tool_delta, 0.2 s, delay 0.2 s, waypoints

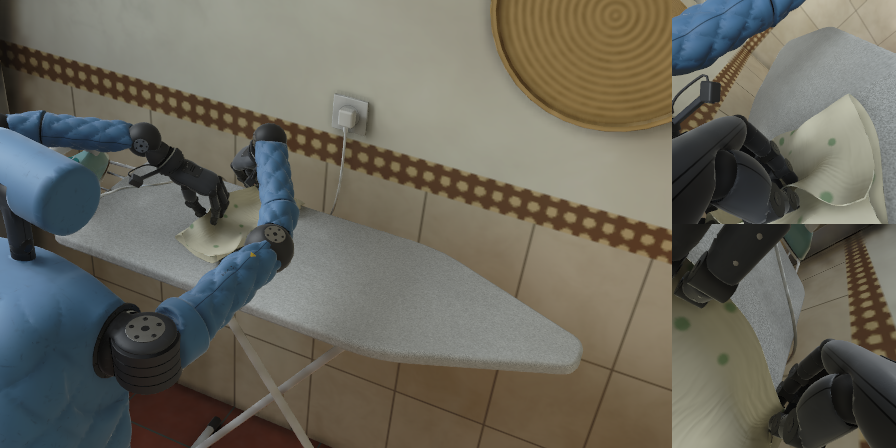R -111 1016 1630, 31 89 33, -79 5 61, 2, tips 17 38 123, 24 57 125, 6 55 124, -13 56 121. L -205 1017 1490, 20 97 10, -96 18 21, 2, tips 17 -38 124, 24 -57 125, 6 -56 125, -13 -56 121. Camera 1930, 4 56 83, 100 -7 0

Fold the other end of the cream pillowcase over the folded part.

R496513496499500500521t500491501i501511498m500512501r499509500 L496512494500500499515t500508499i501493499m500492499r499492500
